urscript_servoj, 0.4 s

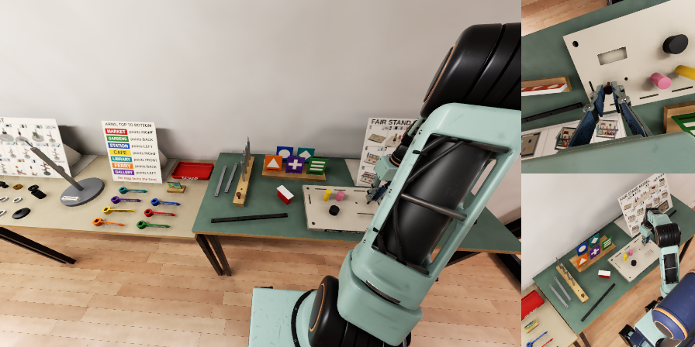R joints 23 28 -13 104 8 47 -40, 436 -274 74, 2 -2 -100, 1 100 -2, 18. Torso joints 280. Base. Camera 1 140 618, 70 4 -72, 6 -100 0
servoj([0.4087, 0.4875, -0.2320, 1.8138, 0.1449, 0.8252, -0.7050])
rq_move(222)
set_torso([0.280])
set_base([0.000, 0.000, 0.0000])

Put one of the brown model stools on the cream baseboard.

servoj([0.4084, 0.4931, -0.2308, 1.8155, 0.1462, 0.8177, -0.7048])
rq_move(240)
